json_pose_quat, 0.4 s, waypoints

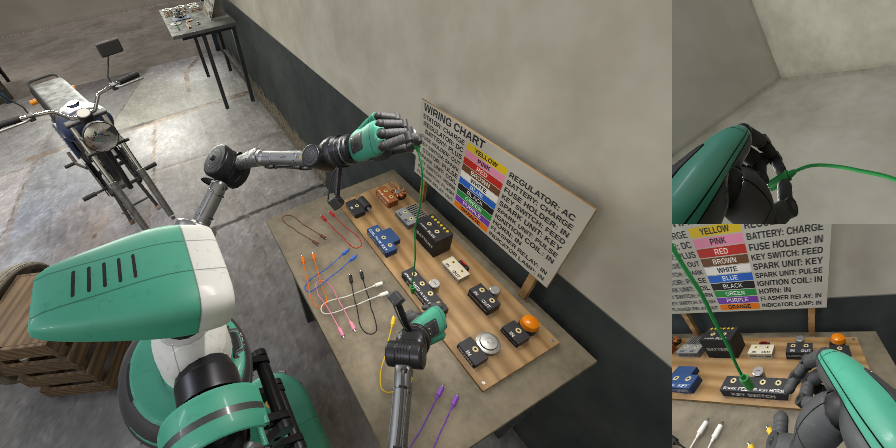R 548 -130 195, 12 67 -73, 98 -17 0, 11, tips 17 28 106, 18 65 108, 6 43 74, -10 40 66, -21 39 60. L 588 -36 621, 91 -42 0, 27 58 -77, 0, tips 18 -37 105, 19 -57 107, 7 -45 63, -10 -43 56, -22 -41 51. Base. Camera 224 -464 984, 26 64 -72, 89 -45 -8
{"right": {"position": [0.548, -0.130, 0.195], "rotation": [0.235, -0.713, -0.598, -0.279], "gripper": 0.011, "thumb": [0.017, 0.028, 0.106], "index": [0.018, 0.065, 0.108], "middle": [0.006, 0.043, 0.074], "ring": [-0.010, 0.040, 0.066], "little": [-0.021, 0.039, 0.060]}, "left": {"position": [0.588, -0.036, 0.621], "rotation": [0.562, -0.157, 0.689, -0.430], "gripper": 0.000, "thumb": [0.018, -0.037, 0.105], "index": [0.019, -0.057, 0.107], "middle": [0.007, -0.045, 0.063], "ring": [-0.010, -0.043, 0.056], "little": [-0.022, -0.041, 0.051]}, "base": [0.000, 0.000, 0.000]}

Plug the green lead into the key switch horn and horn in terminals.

{"right": {"position": [0.555, -0.120, 0.197], "rotation": [0.218, -0.708, -0.605, -0.293], "index": [0.017, 0.065, 0.108], "ring": [-0.010, 0.041, 0.066]}, "left": {"position": [0.587, -0.035, 0.621], "thumb": [0.020, -0.052, 0.098], "index": [0.023, -0.040, 0.094], "middle": [0.007, -0.045, 0.062], "ring": [-0.010, -0.043, 0.055], "little": [-0.021, -0.041, 0.052]}}
